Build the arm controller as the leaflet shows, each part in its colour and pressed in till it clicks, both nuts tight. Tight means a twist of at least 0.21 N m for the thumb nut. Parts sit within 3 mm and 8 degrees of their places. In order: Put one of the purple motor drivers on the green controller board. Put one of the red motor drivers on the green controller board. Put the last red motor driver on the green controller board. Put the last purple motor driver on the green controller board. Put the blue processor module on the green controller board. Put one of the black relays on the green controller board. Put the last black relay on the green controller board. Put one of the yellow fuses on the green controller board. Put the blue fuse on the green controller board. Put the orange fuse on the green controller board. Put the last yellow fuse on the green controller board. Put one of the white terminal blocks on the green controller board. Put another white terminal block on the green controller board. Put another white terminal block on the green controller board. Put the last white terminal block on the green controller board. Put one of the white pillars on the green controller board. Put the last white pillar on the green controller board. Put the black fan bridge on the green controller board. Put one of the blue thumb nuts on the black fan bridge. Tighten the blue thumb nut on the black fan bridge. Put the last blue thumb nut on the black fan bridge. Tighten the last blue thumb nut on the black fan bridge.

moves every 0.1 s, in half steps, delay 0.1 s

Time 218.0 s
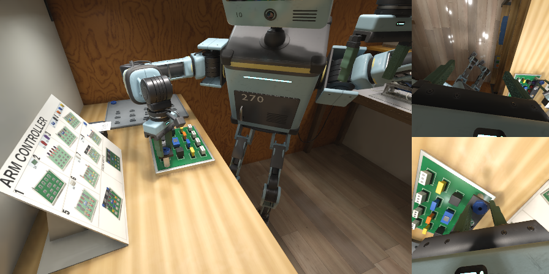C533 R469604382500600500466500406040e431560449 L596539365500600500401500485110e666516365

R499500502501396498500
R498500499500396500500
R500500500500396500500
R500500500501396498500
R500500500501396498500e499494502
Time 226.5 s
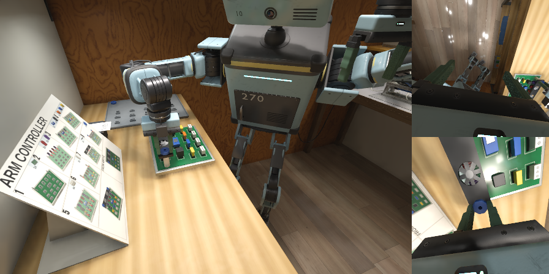C533 R469604382500600500597500525030e431559449 L596539365500600500401500485110e666516365

hold
R500500500500506500500
R500500500500512500500
R500500500500512500500
hold
hold
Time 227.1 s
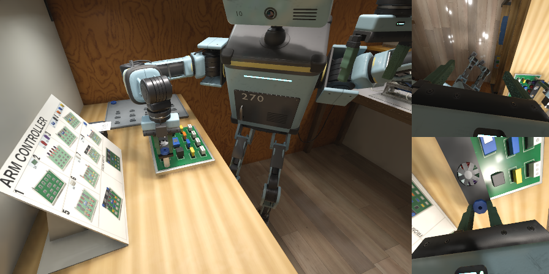C533 R469604382500600500598500521029e431559449 L596539365500600500401500485110e666516365

R500500500500504500510
hold
hold
hold
R500498500
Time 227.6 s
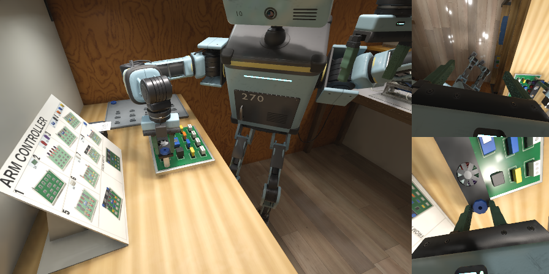C533 R469604382500600500598500520039e431559449 L596539365500600500401500485110e666516365

R500486500
R500470500
R498450504
R491438511500498500500
R472456542500496500500
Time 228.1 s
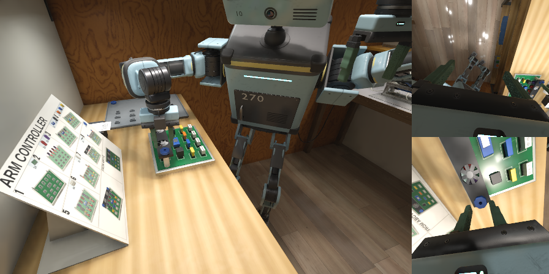C533 R468596383500600500598500520039e431557449 L596539365500600500401500485110e666516365

R450482573500494500500
R437500589501492498500
R437508589501492498500
R437510589500494500500
R439510590500492500500
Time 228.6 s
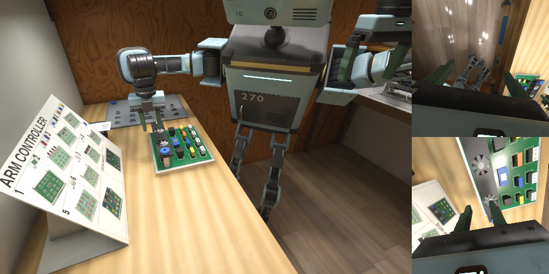C533 R454593403500600500597500526039e426555471 L596539365500600500401500485110e666516365

R438508591500492500500
R436510590502494501503
R436510590502494501500
R439510590500492500500
R438508591500492500500e536492596
